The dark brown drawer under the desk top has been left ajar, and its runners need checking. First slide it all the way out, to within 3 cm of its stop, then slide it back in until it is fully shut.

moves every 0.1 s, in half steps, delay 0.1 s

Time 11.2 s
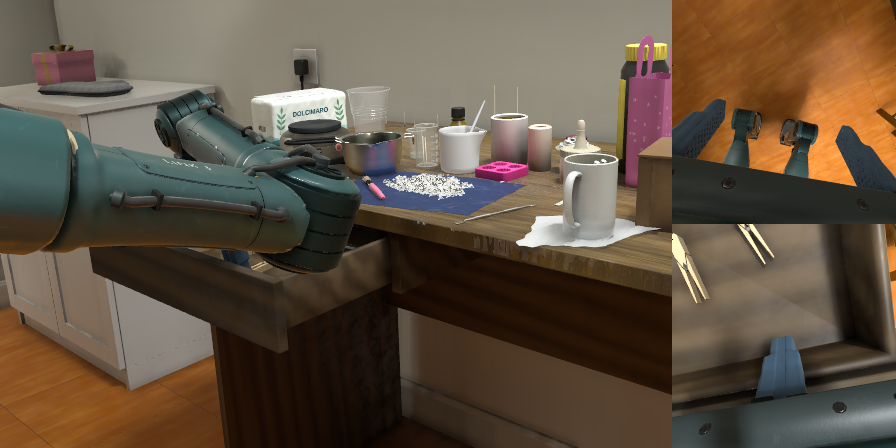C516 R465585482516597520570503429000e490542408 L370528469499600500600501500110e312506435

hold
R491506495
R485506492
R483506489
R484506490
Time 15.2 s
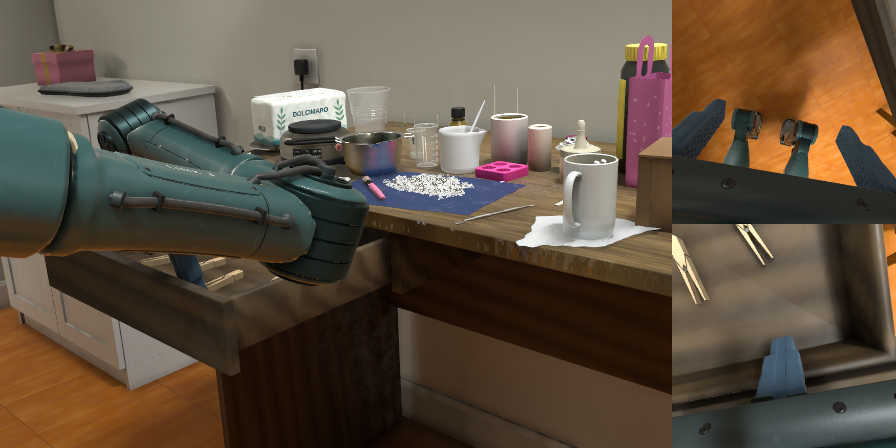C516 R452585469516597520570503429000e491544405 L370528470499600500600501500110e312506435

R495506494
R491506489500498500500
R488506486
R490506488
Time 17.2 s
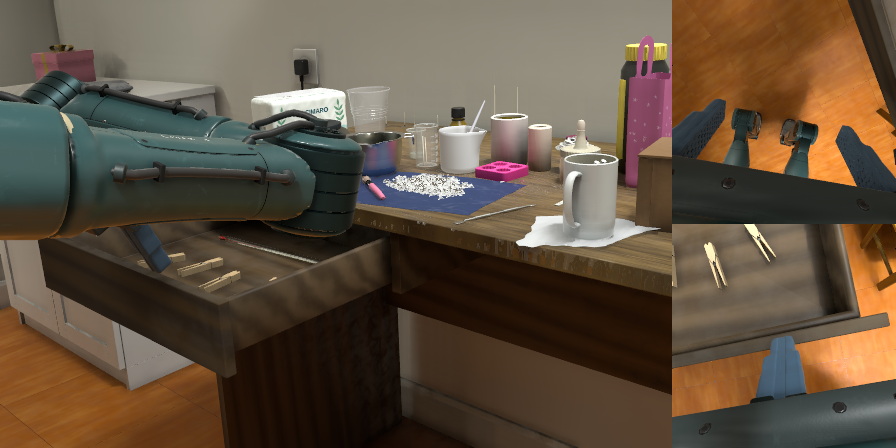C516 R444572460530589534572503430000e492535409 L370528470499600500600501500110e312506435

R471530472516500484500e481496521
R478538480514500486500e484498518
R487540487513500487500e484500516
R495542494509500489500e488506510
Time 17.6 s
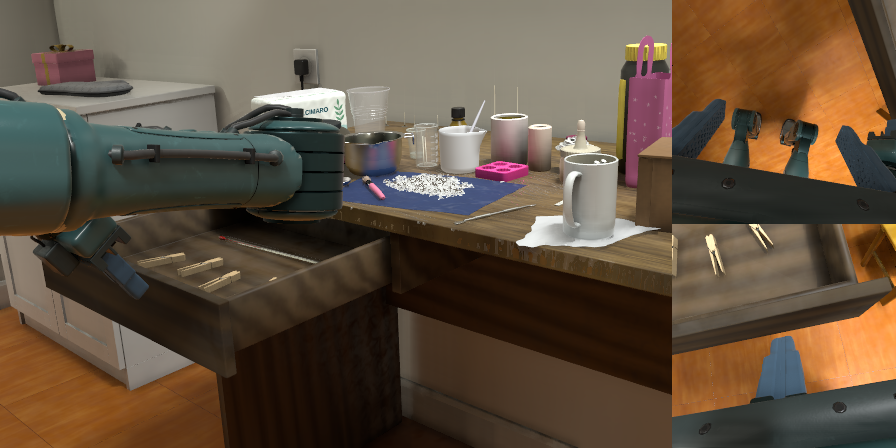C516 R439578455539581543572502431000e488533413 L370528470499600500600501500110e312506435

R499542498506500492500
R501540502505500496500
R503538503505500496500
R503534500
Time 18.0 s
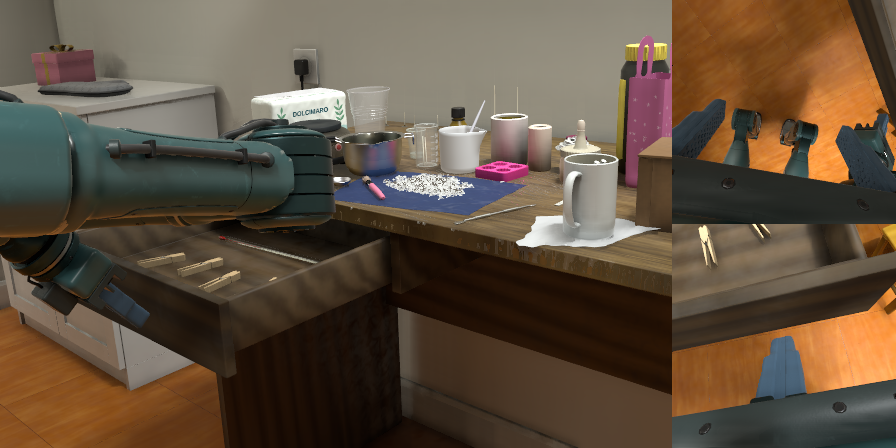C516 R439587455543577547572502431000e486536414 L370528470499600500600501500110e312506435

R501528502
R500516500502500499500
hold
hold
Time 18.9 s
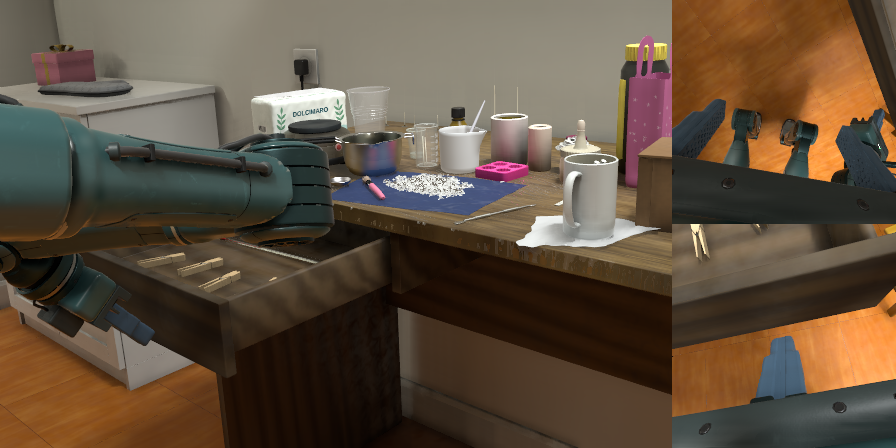C516 R440592456544575548572502431000e485538414 L370528470499600500600501500110e312506435

R512500511502500499500
R512500511
R513500513
R514500517502500499500
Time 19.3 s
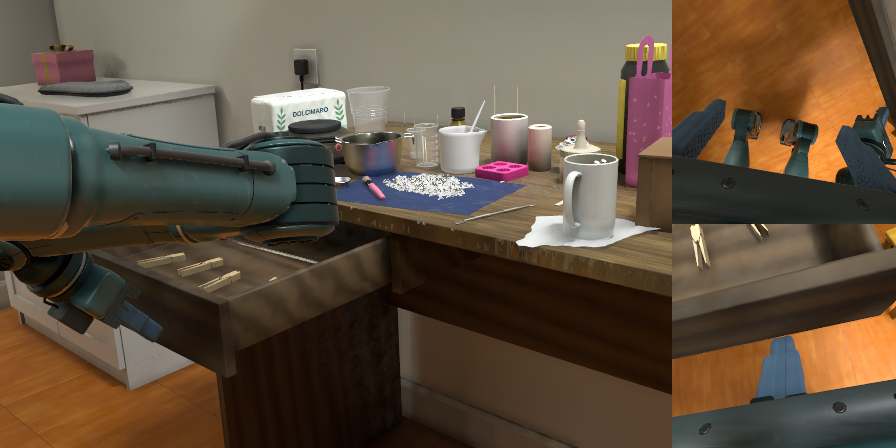C516 R442592458545575549572503430000e487538413 L370528470499600500600501500110e312506435

R517500517
R517500517502500499500
R520500520
R521500522503500497500
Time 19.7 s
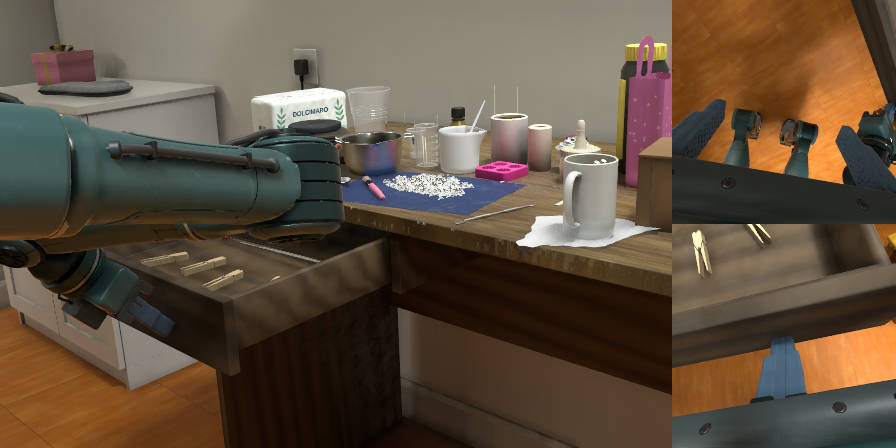C516 R445592461545574550572503430000e488537412 L370528470499600500600501500110e312506435

R524500522e506488498
R525500523503500497500
R526500525
R527500527503500497500
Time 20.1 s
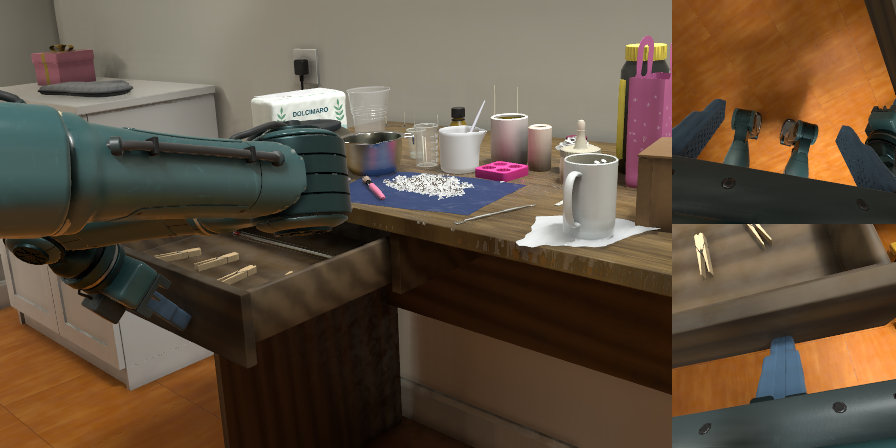C516 R449592466546573551572503431000e490535411 L370528470499600500600501500110e312506435

R527500527502500496500
R527502527
R527502527503500497500
R529502528
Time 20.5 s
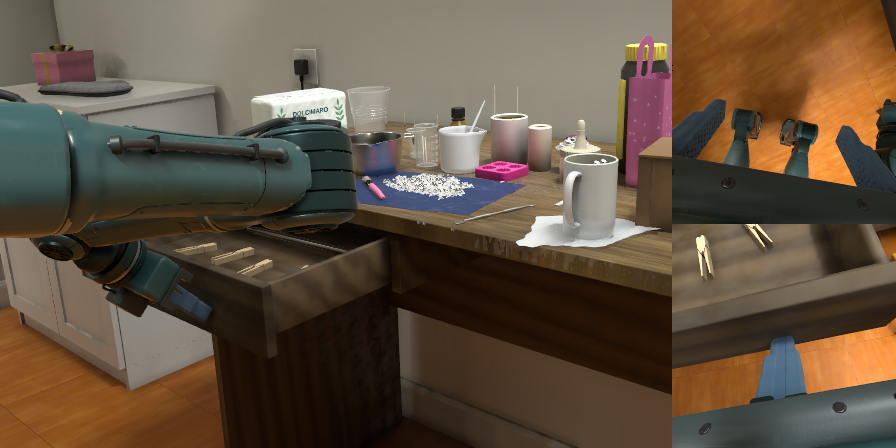C516 R455592471548571552572502431000e491535410 L370528470499600500600501500110e312506435

R529502528503500497500
R530500530
R530500530502500496500
R530500530502500496500
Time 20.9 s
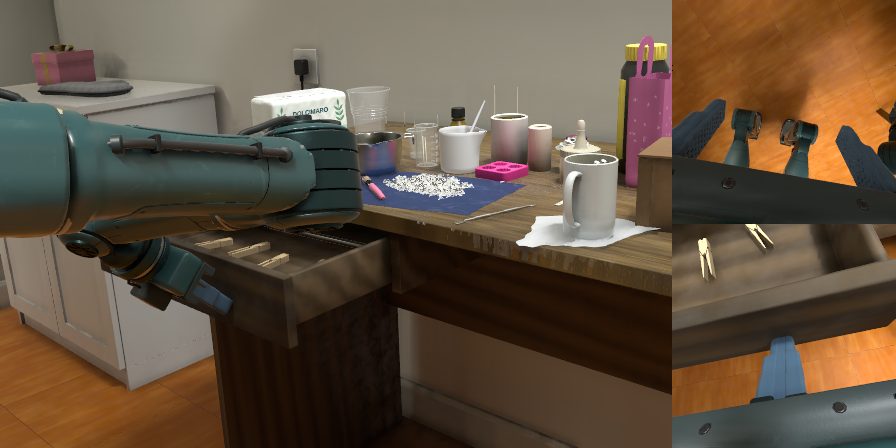C516 R460592477548570553572503431000e492534409 L370528470499600500600501500110e312506435

R529500528503500497500
R529500528503500497500e500490503
R530500530503500497500e500490503
R530500530503500497500
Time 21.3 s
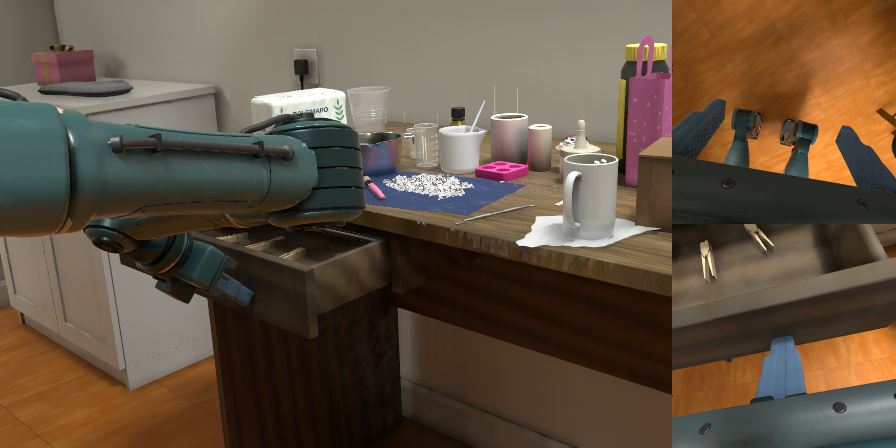C516 R466592483550568554572502431000e492533409 L370528470499600500600501500110e312506435

R533500530503500497500
R532500528503500497500
R530500527503500497500
R529500528503500497500
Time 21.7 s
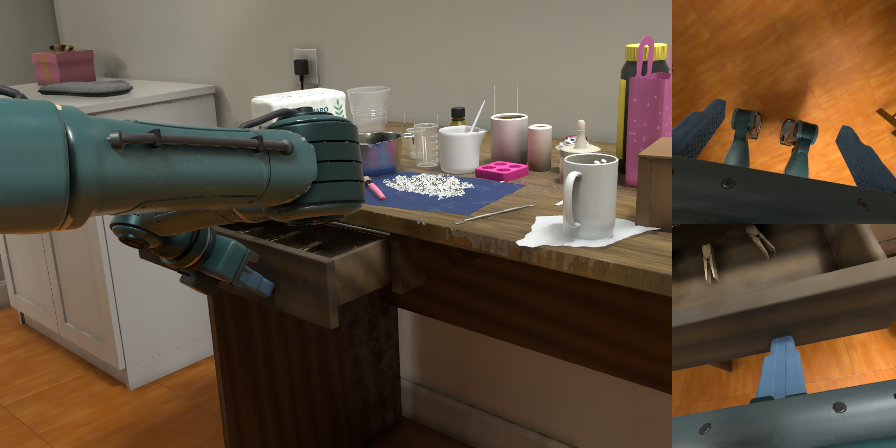C516 R473592489551566555572502431000e492532409 L370528470499600500600501500110e312506435

R529500528503500497500
R526500528503500497500
R525500526
R526500528503500497500
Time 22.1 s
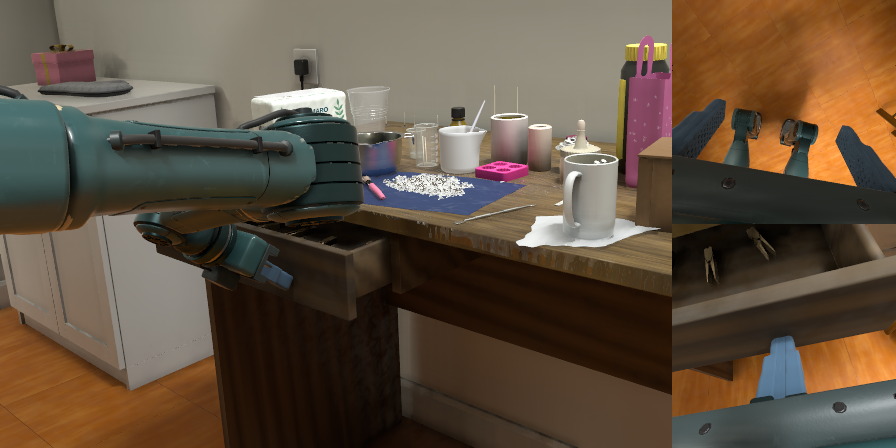C516 R479592495552564557572502431000e492533409 L370528470499600500600501500110e312506435

R527500527
R526498525503500497500
R523500525
R523500525502500496500
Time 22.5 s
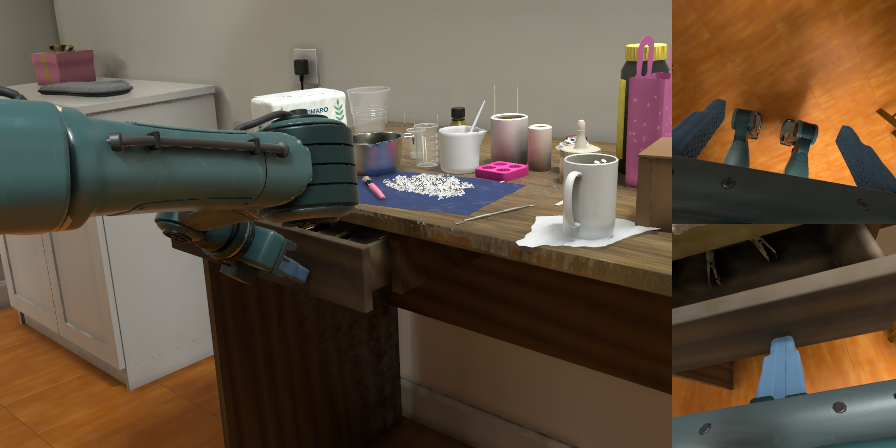C516 R484592500553562558572503431000e491533410 L370528470499600500600501500110e312506435

R522500523
R521502522503500497500
R521502519
R520502517502500499500
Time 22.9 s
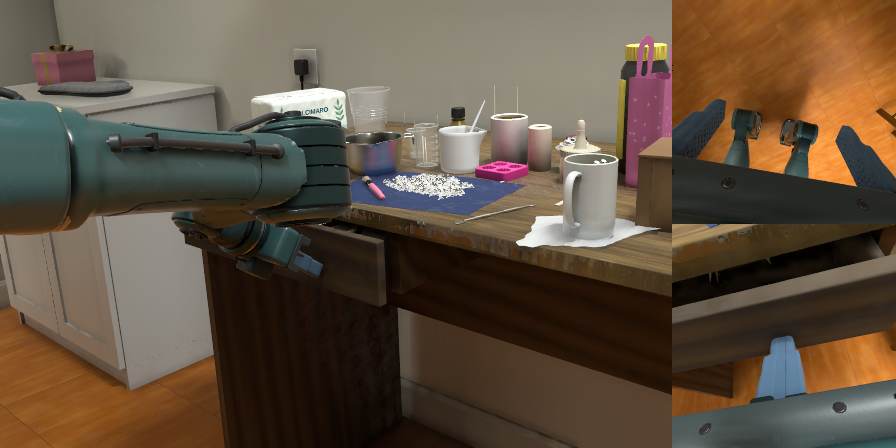C516 R489592505554560558572502431000e489534412 L370528470499600500600501500110e312506435

R518502516502500499500e494496508
R517502517
R516502516502500499500
R513502513
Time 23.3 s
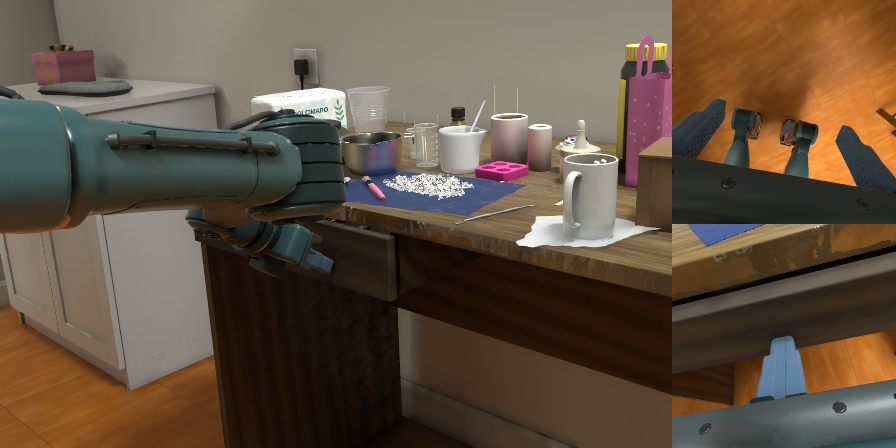C516 R492592509555559559572502431000e488533413 L370528469499600500600501500110e312506435

R511502509
R512500511502500499500
R514500514
R516500516
hold
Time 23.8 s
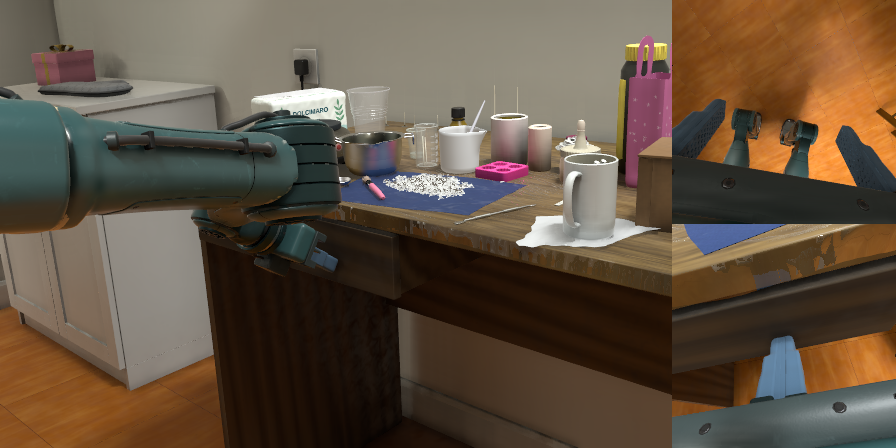C516 R493592510555559559572502431000e487534413 L370528469499600500600501500110e312506435

hold
R508500506502500499500
R499500498
R486498486500500500500
R471496472497500503540
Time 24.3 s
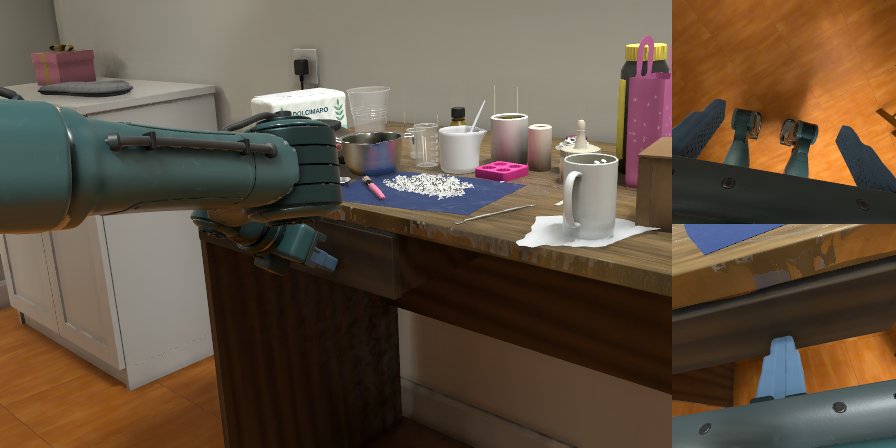C516 R493592510556559559572502430000e487534413 L370528470499600500600501500110e312506435

R465492464495500504540
R465490461495500504540
R461488460495500504540
R458486459497500505540e514488488
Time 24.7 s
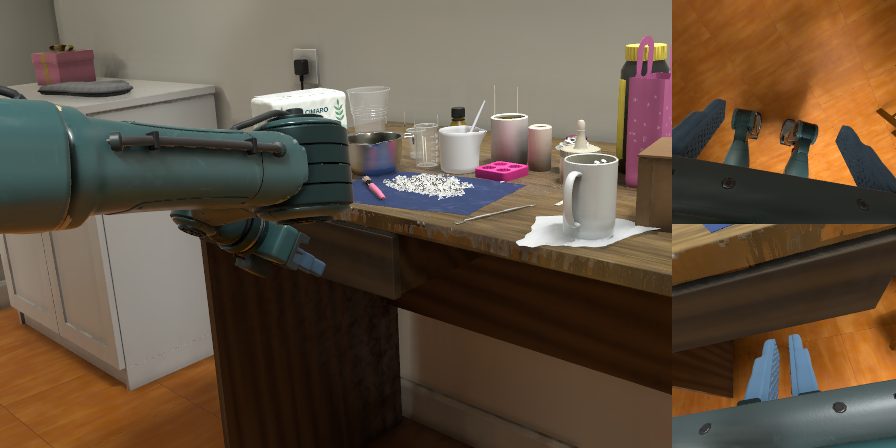C516 R487591503554561558572502430016e490533411 L370528470499600500600501500110e312506435

R455482459495500507540e510484494
R455480459492500506540
R457478461492500506540
R459476461492500506540
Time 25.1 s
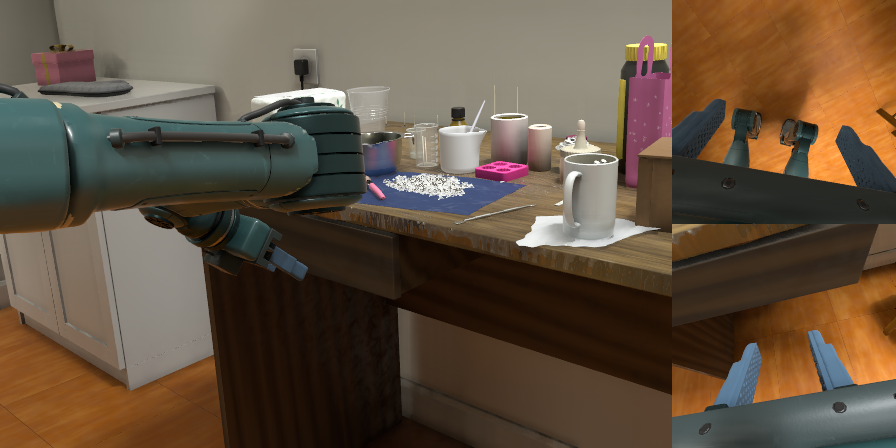C516 R478587494551566555572502431052e493530409 L370528470499600500600501500110e312506435

R462476464492500506540
R463474466494500508540
R466474469494500508500
R470476473494502505500
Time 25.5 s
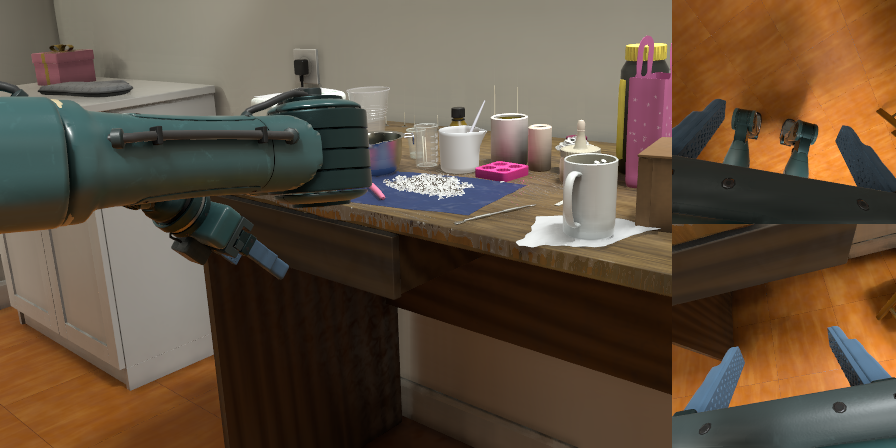C516 R469582486548571552572503431088e494528408 L370528470499600500600501500110e312506435

R475478479494502505500
R482482484495500504500
R492488491
R497496497498500501500
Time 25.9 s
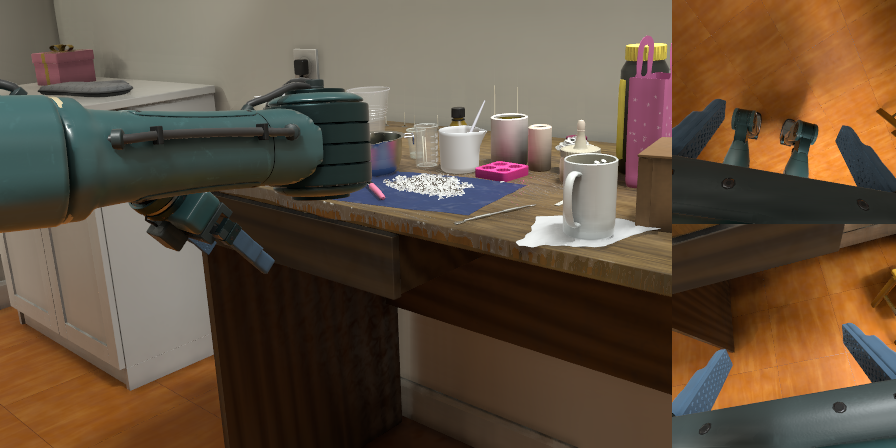C516 R464577482545574549572503430110e494527408 L370528470499600500600501500110e312506435

hold
hold
hold
hold
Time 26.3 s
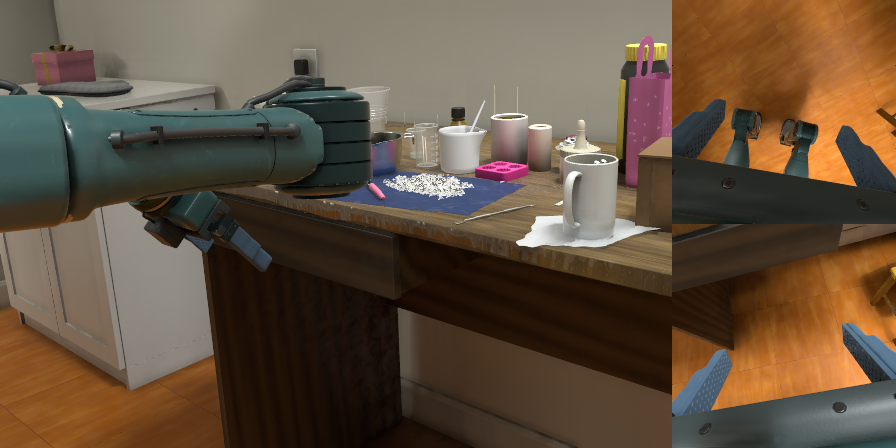C516 R464577481545575549572503430110e494527408 L370528470499600500600501500110e312506435

hold
hold
hold
hold
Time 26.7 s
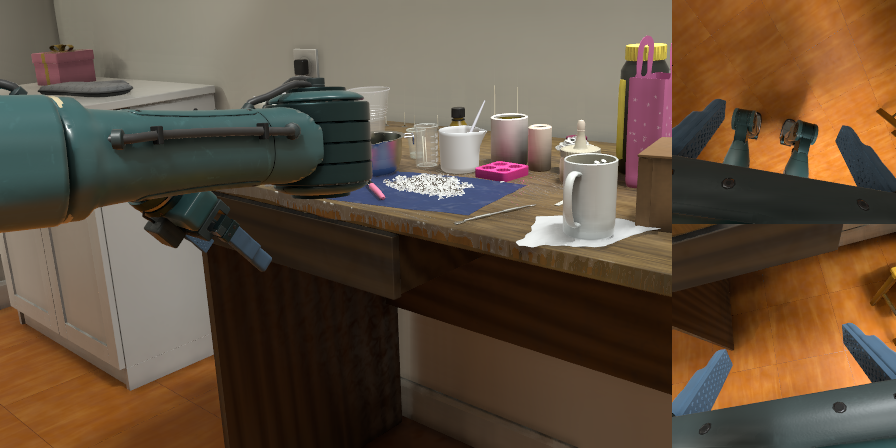C516 R464577481545575549572503430110e494527408 L370528470499600500600501500110e312506435

hold
hold
hold
hold
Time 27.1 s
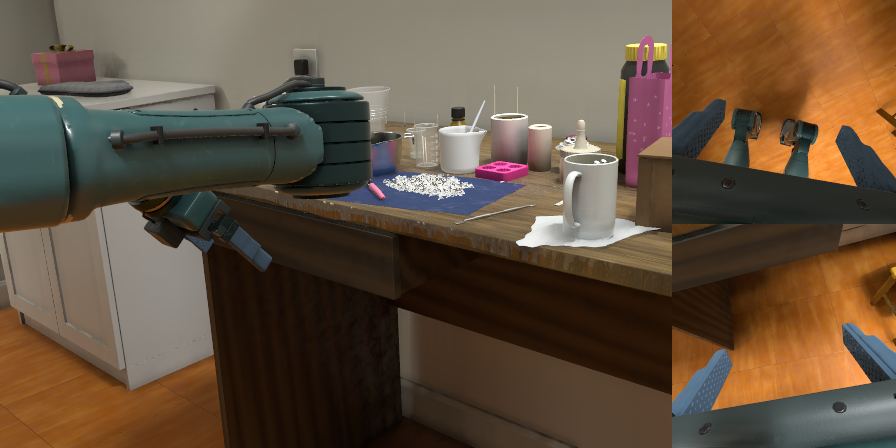C516 R464577481545575549572503430110e494527408 L370528470499600500600501500110e312506435

done
